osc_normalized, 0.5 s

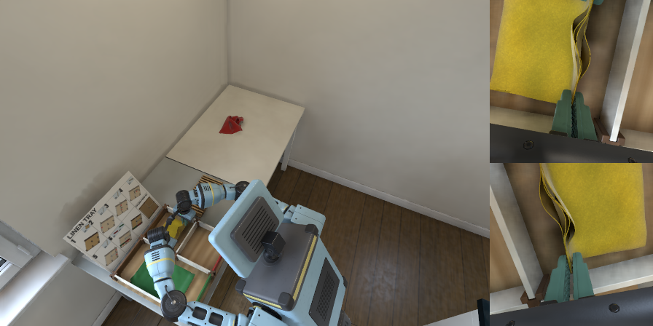R 657 -58 853, 4 12 -99, 100 0 4, 6. L 652 71 853, 3 -26 -97, -100 0 -4, 3. Base. Camera 105 428 2191, 26 -59 -77, -89 -45 4

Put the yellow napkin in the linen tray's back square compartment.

[-0.052, -0.006, -0.099, 0.000, 0.000, 0.000, 0.89, -0.056, 0.005, -0.106, 0.000, 0.000, 0.000, 1.00, 0.000, 0.000, 0.000]
